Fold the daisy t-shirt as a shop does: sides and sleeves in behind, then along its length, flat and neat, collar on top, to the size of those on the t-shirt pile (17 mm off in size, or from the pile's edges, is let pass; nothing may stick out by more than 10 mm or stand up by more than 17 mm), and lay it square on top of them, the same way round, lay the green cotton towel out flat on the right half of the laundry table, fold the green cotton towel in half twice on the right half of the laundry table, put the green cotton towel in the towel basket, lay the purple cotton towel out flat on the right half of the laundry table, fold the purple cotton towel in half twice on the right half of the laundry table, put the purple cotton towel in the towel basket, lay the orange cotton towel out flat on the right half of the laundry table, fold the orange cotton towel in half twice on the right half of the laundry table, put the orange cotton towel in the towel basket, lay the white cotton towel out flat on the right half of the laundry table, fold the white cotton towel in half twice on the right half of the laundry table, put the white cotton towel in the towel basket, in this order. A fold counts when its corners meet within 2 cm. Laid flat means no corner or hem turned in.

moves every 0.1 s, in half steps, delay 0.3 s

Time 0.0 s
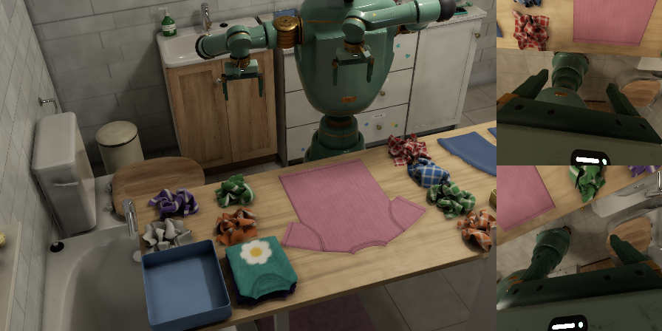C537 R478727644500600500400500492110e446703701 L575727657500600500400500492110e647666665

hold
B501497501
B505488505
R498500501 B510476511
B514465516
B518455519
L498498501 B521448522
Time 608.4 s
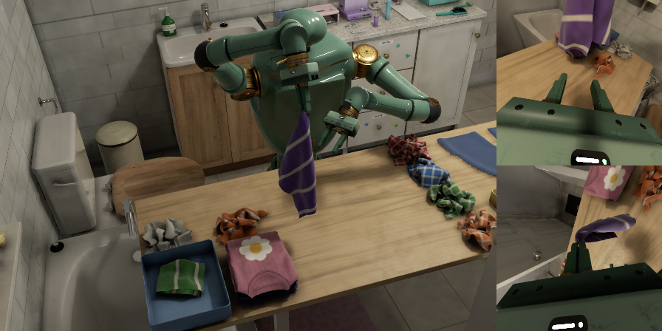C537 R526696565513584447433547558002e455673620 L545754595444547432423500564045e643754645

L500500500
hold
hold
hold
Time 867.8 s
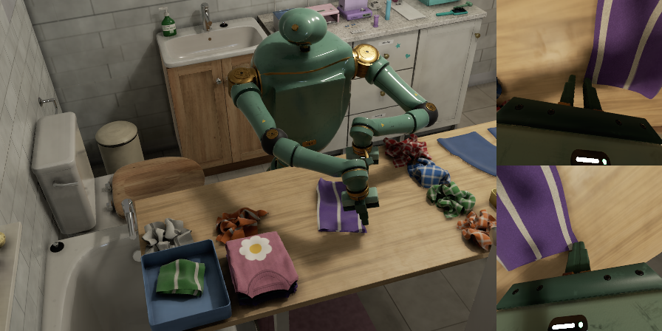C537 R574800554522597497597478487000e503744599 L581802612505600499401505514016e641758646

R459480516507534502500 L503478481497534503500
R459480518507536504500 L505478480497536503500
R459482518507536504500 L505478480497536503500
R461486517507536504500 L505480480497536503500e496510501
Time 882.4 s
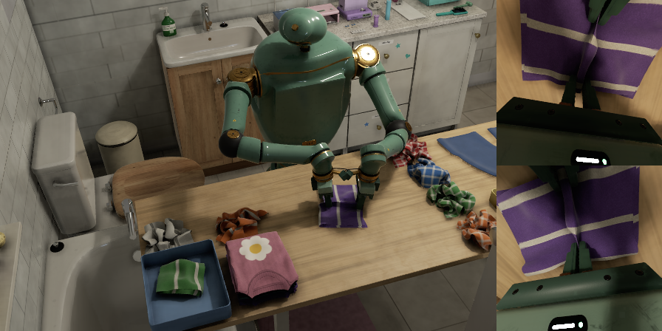C537 R548806584515599499491500400003e468740594 L573807582485599501508500600013e618772640

R501500502500500500505
hold
hold
hold
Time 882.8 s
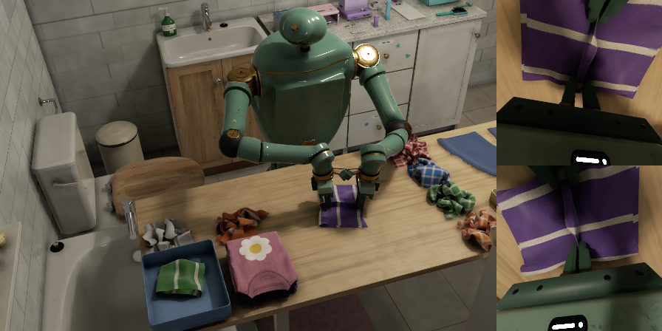C537 R548806584515599499491501400002e468740594 L573807581485599501508500600013e618772640

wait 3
L499502502500500500490
L499500502e495506504
L501500502500500500494
L501500502500500500494
L501502502500500500494
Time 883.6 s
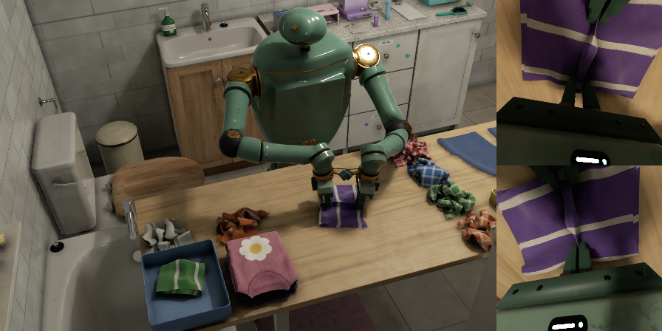C537 R548806584515599499491501400002e468740594 L573807582485599501508500600012e618772640

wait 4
R500494500500500500506 L498494501500500500506
R500488500 L498488501
R498480501 L501482502
R499474502 L501476504500500500506
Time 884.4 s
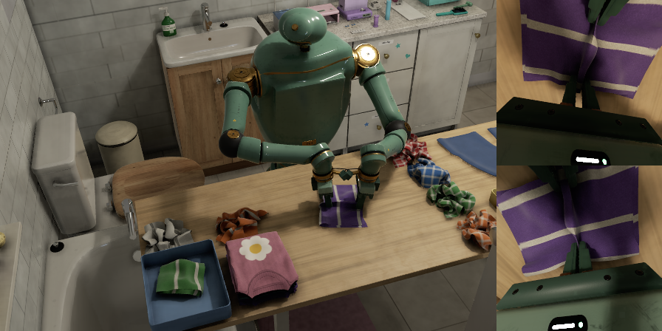C537 R548806584515599499491501400002e468740594 L573807582485599501508500600012e617773641

R500470500 L501472502
R500470500 L500472500
R501468498498498501500 L500468500498498501500
R502460493496496501500 L501462498496496501500
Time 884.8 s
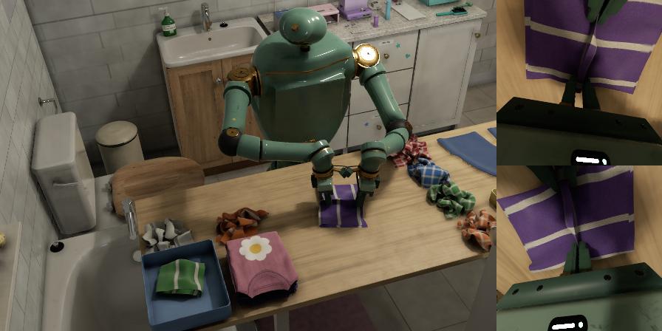C537 R548802584515599499491501400002e468738594 L573803582485599501508500600013e618771640

R502456493496496501500 L502456493496496501500
R501456489496496499500 L500454492496496501500
R500460485496496499500 L502456491496496501500
R501458483494496502500 L503456489496496499500e503478489
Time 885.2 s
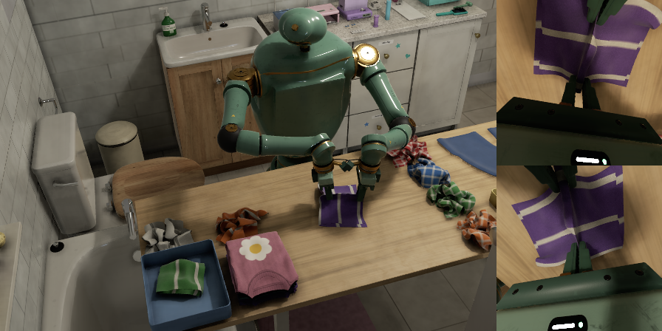C537 R548795583515599498492499400002e468733593 L573796581485599499507502600013e620766638

R503456481494494502500 L502456485494496500500
R500456477492494500500 L499458482494494500500
R497456474492494500500 L498456480492494500500
R496460472492494500500 L497460480492494500500
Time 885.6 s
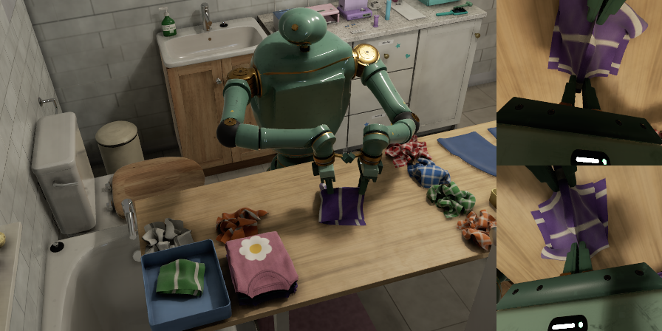C537 R548785580515599494496495400002e468727593 L573786579484599495503505600013e622759634

R497464468492494500500 L497464476492494500500
R498470463492492500500 L496468472492492500500
R498478463492492500500 L496476470492492500500
R499484467492492500500 L500484471491492498500
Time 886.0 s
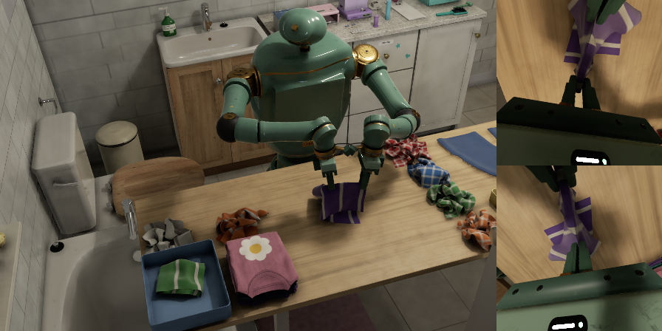C537 R548777575515598490500490400002e468723593 L573778575485598490499510600013e621755632

R499490473494494500500 L500490477494494500500
R498494480496496499500 L500496484496494499500
R499496490 L500498492
hold
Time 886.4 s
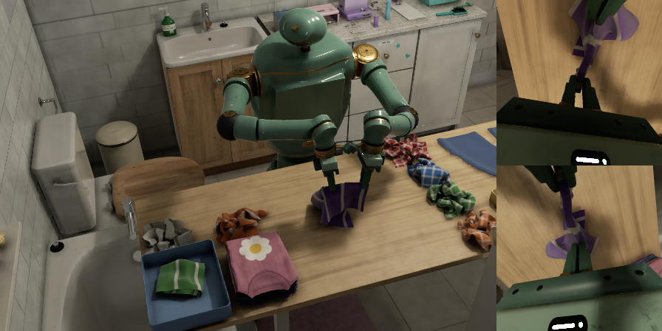C537 R547772566516598485506484401002e469722593 L572773568486598483493516598013e618751630

L501498502
R501500502
hold
hold
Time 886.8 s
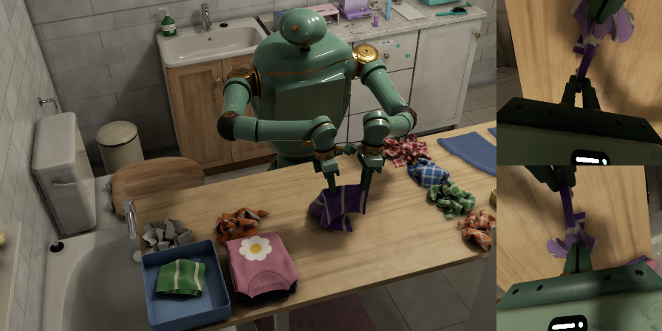C537 R547772564516597484507483402002e469722593 L572773566486597482491517598013e617751629

hold
hold
hold
hold
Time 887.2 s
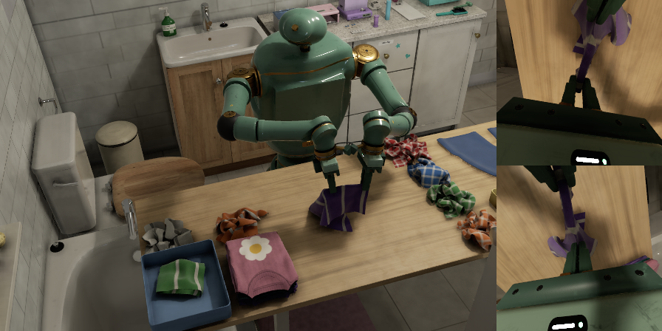C537 R547772564516597484507483402002e469722593 L573773566486597482491517598013e617751630

hold
hold
hold
hold
